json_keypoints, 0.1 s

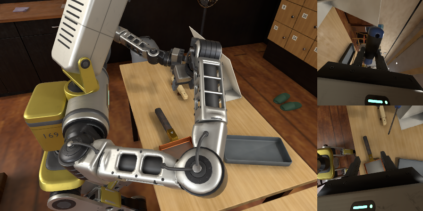R 371 -1 310, -5 52 -85, 100 9 -1, 60. L 503 219 244, 89 -44 -8, -2 -21 98, 31. Base. Camera 177 -550 732, 14 73 -67, 98 -18 1
{"right": {"points": [377.5, -63.6, 412.0, 331.4, -4.5, 310.0, 411.0, 2.7, 309.6]}, "left": {"points": [395.6, 272.5, 253.2, 502.3, 213.8, 268.5, 503.2, 224.6, 218.7]}, "base": [0.0, 0.0, 0.000]}

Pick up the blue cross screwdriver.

{"left": {"points": [395.6, 270.5, 253.5, 501.8, 211.8, 263.6, 502.7, 220.9, 223.6]}, "base": [-0.1, 0.0, 0.000]}
